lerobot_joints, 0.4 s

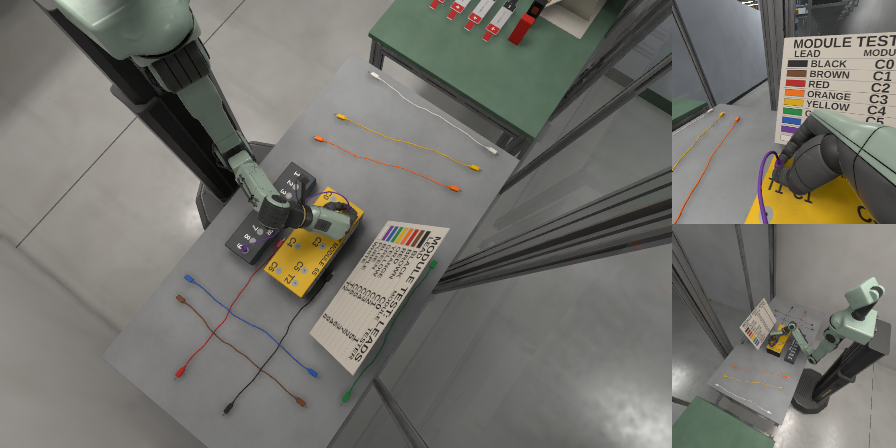R joints 16 1 128 42 -95 8, 514 68 125, -4 60 -80, 100 7 1, 0, tips 20 44 148, 22 70 150, 8 55 75, -13 52 67. Torso joints 656. Base. Camera 682 -191 1289, -14 17 -98, 76 65 0
{"j1.pos": 16.3, "j2.pos": 0.8, "j3.pos": 127.5, "j4.pos": 41.6, "j5.pos": -94.5, "j6.pos": 8.4, "grip.pos": 0, "thumb_x.pos": 20.4, "thumb_y.pos": 44.0, "thumb_z.pos": 148.4, "index_x.pos": 21.7, "index_y.pos": 69.8, "index_z.pos": 150.5, "middle_x.pos": 8.5, "middle_y.pos": 54.6, "middle_z.pos": 75.1, "ring_x.pos": -13.5, "ring_y.pos": 51.6, "ring_z.pos": 67.1, "t1.pos": 656.1, "forward.pos": 0.0, "left.pos": 0.0, "turn_left.pos": 0.0}

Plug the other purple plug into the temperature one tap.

{"j1.pos": 16.0, "j2.pos": -0.1, "j3.pos": 126.7, "j4.pos": 41.1, "j5.pos": -93.7, "j6.pos": 7.5, "grip.pos": 0, "thumb_x.pos": 24.6, "thumb_y.pos": 78.8, "thumb_z.pos": 132.4, "index_x.pos": 28.6, "index_y.pos": 34.2, "index_z.pos": 132.8, "middle_x.pos": 8.5, "middle_y.pos": 54.1, "middle_z.pos": 74.6, "ring_x.pos": -13.5, "ring_y.pos": 51.5, "ring_z.pos": 67.1, "t1.pos": 655.5, "forward.pos": 0.0, "left.pos": 0.0, "turn_left.pos": 0.0}
